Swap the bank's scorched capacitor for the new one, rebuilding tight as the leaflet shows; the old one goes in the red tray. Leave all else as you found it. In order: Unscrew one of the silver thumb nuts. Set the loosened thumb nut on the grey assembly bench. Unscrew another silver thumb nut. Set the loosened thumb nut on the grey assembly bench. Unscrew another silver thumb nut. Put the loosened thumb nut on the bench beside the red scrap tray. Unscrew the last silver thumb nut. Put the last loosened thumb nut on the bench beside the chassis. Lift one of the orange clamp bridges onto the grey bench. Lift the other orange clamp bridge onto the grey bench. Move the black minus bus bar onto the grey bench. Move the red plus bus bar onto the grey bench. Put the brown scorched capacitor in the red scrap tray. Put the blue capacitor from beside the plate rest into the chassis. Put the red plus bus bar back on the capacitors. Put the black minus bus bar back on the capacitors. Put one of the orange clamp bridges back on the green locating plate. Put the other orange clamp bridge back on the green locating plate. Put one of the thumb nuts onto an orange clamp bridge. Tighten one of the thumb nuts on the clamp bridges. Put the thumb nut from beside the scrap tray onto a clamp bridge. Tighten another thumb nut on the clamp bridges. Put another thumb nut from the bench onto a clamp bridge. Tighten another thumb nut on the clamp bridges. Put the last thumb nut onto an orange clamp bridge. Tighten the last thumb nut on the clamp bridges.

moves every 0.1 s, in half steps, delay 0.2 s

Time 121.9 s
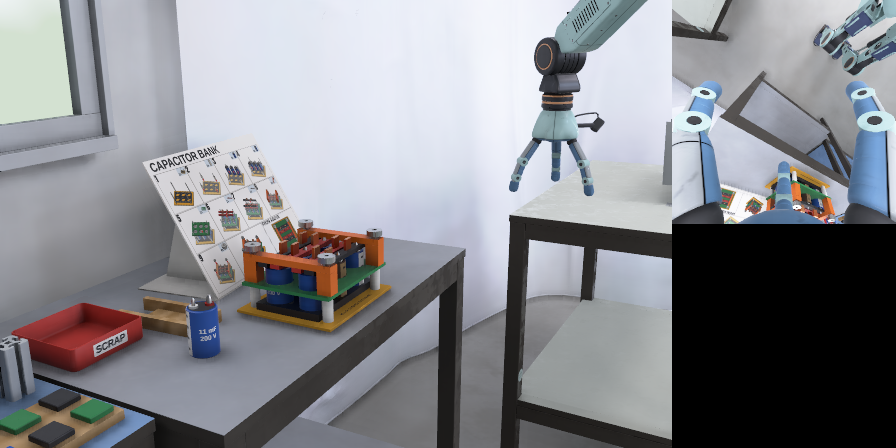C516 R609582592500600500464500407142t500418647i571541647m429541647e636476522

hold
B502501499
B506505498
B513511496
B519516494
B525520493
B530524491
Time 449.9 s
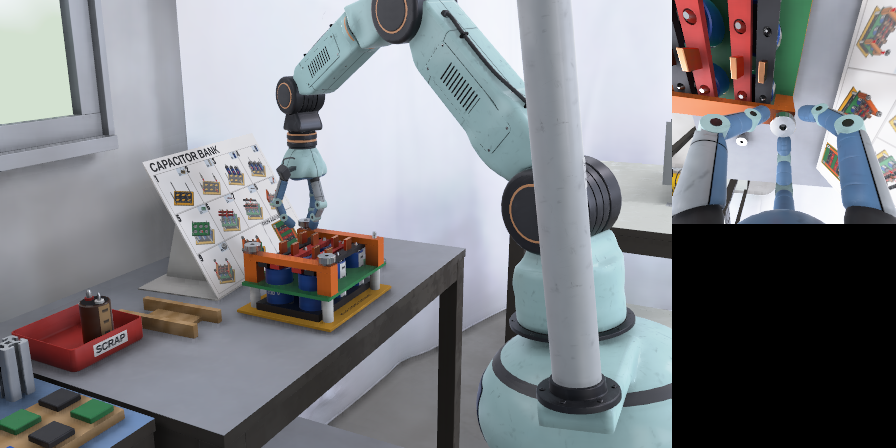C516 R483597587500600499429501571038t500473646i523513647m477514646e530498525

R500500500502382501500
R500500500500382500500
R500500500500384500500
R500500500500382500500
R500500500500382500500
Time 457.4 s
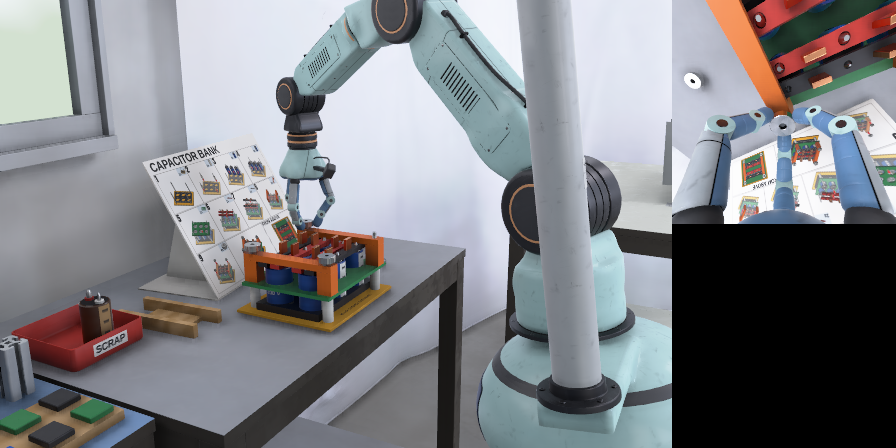C516 R483597587500600500400500498025t500478646i517509646m483511646e530498524

R500500500498606499500t500517492i478489487m523484486
R501500498500606500500t500519490i476488485m525482483
R501498498500606500500t500522488i473487482m527480480
R501498498500608500500t500521489
R501500498500606500500
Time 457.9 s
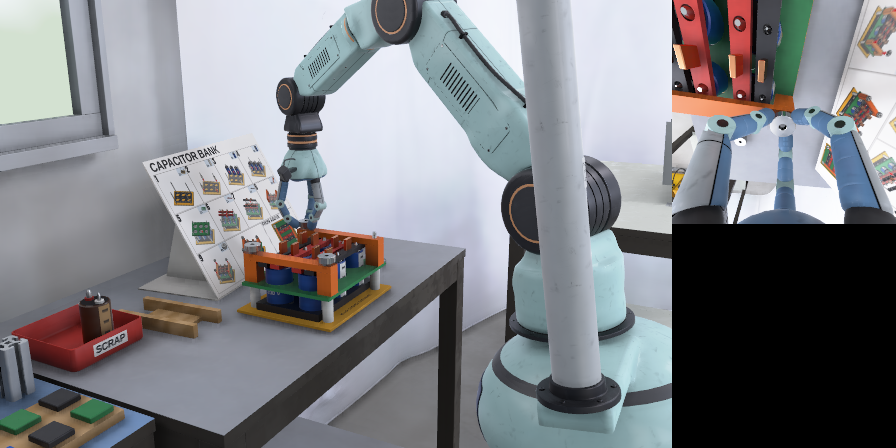C516 R483597588500600500446500584023t500479646i516509645m484512646e530498525

R501498496498604499500
R499498496498606499500
R499500496500606500500
R499498496500606500500m526478480
R499498496500606500500
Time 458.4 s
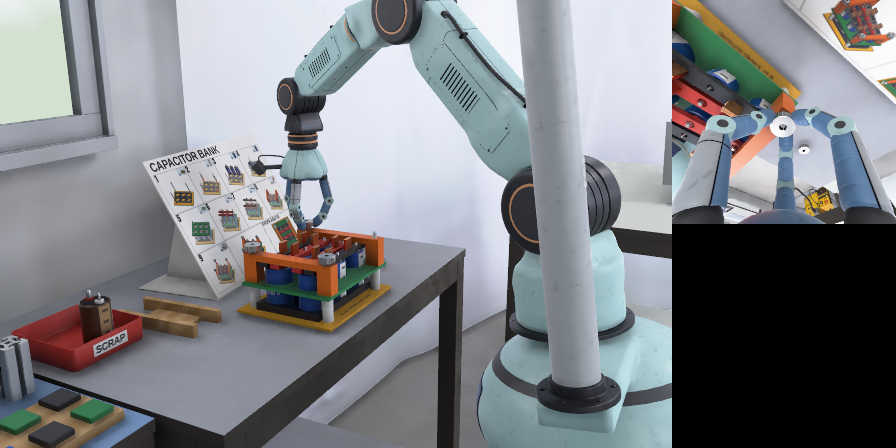C516 R483597588500600499543501590023t500480645i516509645m485512646e530498525

R497500497500606500500
R497498497498606499500
R497498497498606499500
R497500497500602500500m524477480
R497498497500564500500
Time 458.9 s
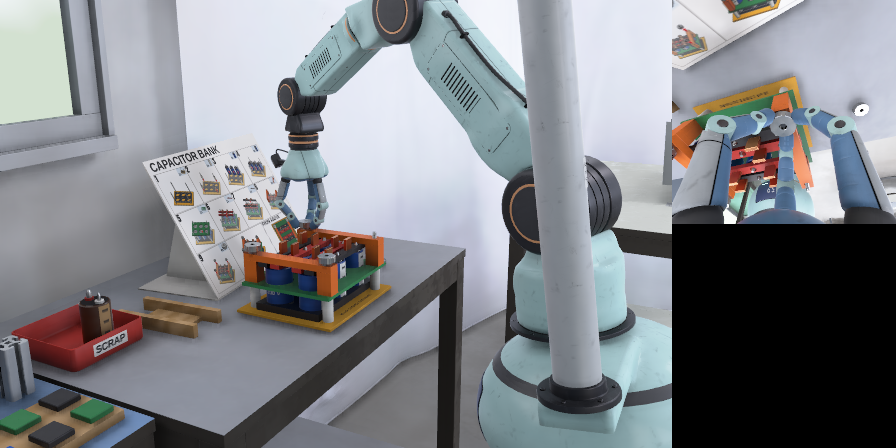C516 R483597588500600499599500512022t500480646i517508645m486512646e530498525

R496498499500522500500i471490482m522475481
hold
Ri470492482m520473481
Rt500516493i476494488m519481486
Rt500506498i491498497m506493497
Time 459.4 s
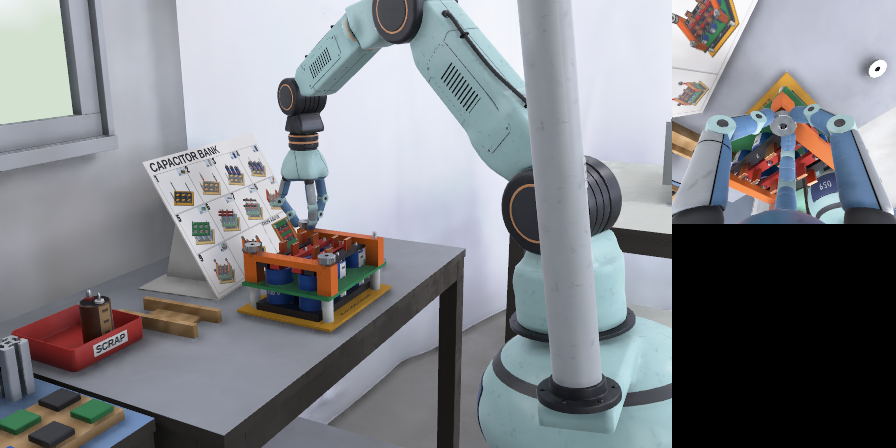C516 R484597587500600499597500474022t500480646i518506645m487514646e530498525

Rt500499500i501500500m499500500
Rt500497500i502501500m497501500
Rt500495500i503502500m496501500
Rt500492500i505505500m490501500
Rt500495500i505507500m489500500
Ri503505500m493499500
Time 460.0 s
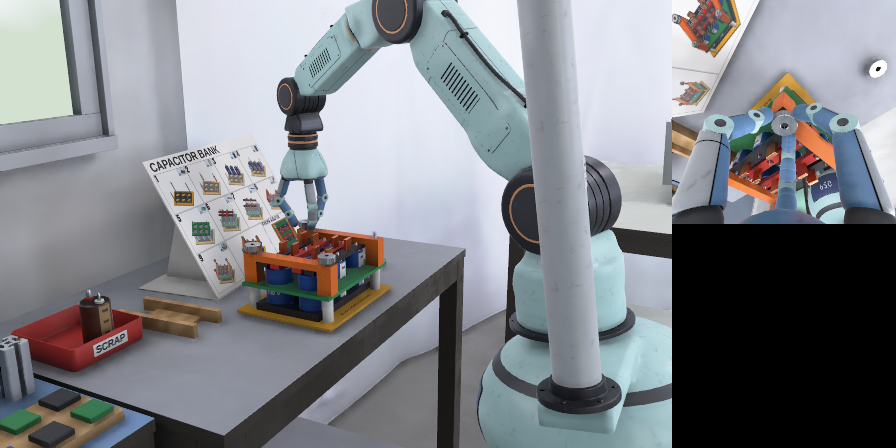C516 R483597587500600500597500474030t500476646i522508646m485516646e530498525

Ri501503500
hold
hold
R500482500
R502462501500496500500
R509446503500480500500
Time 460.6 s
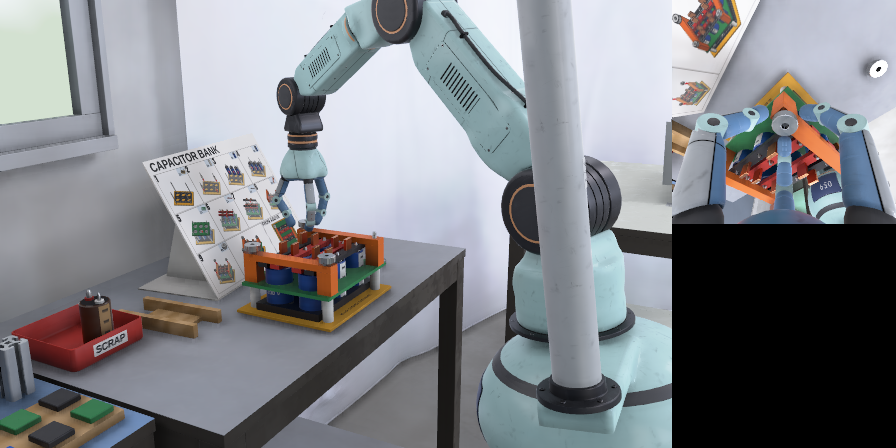C516 R483597587500600499597500474041t500471646i525514646m475515646e530498525

R519442511500458500500
R535470521500436500500
R546506525500418500500
R550532526500402500500
R550544526502394501500
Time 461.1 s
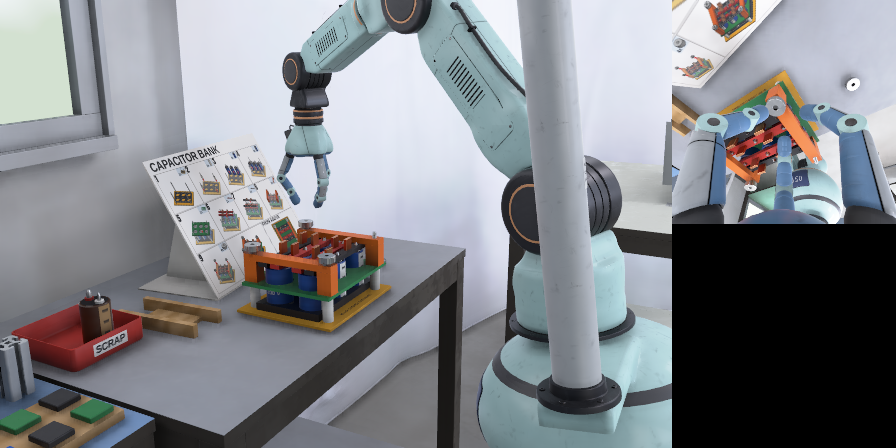C516 R487586590500600500600500505041t500471646i525514646m475515646e534494523

R552550527502390501500
R550550526500390500500
R548550526500390500500
R548550526502390501500
R550550526502390501500
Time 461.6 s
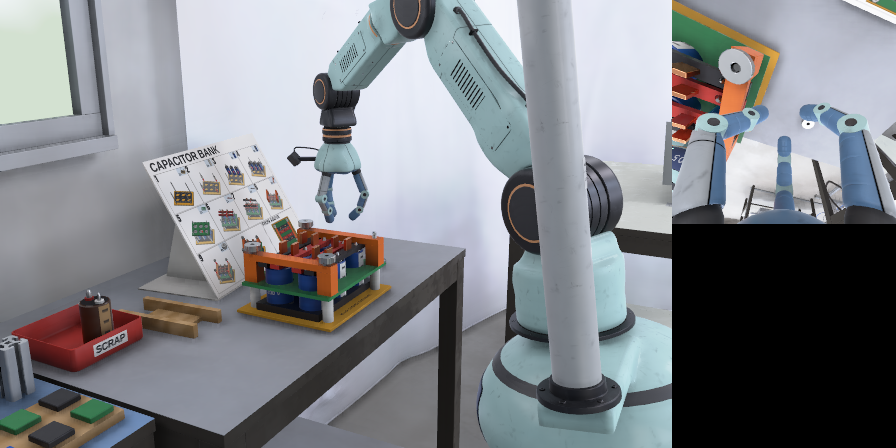C516 R501597597500600499550501586041t500471646i525514646m475515646e538497529

R550548526500392500500
R550550526500402500500
R550550526502418501500
R541540521503448499500
R531530515503476499500
